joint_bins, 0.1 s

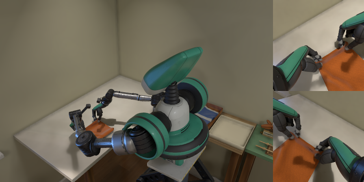R joints 57 17 -47 59 51 -63 24, 631 -70 28, -23 27 -93, 97 16 -20, 0, tips 16 41 123, 24 56 125, 6 55 124, -10 43 56, -22 42 51. L joints 69 20 -72 56 68 -53 30, 637 56 29, -23 -27 -93, -97 16 19, 0, tips 16 -40 124, 24 -54 126, 6 -56 125, -10 -43 57, -22 -42 52. Torso joints 274. Base. Camera -396 830 1072, 52 -68 -51, -80 -60 0

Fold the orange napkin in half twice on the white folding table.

128 127 128 126 127 128 130 0 128 128 128 128 128 128 128 128 128 128 128 128 128 128 128 128 126 128 125 129 127 128 0 128 128 128 128 128 128 128 128 128 128 128 128 128 128 128 128 128 128 128
